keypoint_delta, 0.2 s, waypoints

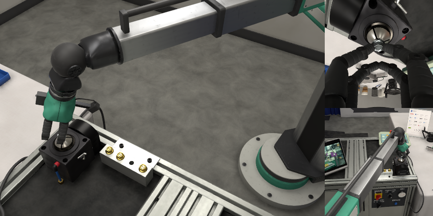R -282 637 509, -36 93 -4, 11 0 -99, 11, tips 18 -14 146, 18 13 146, -18 5 143, -18 -6 143. Camera 776, 0 73 68, 100 0 0

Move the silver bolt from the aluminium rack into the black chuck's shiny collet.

R500500500498500523502500477t500488501i500513500m500517503r500483503
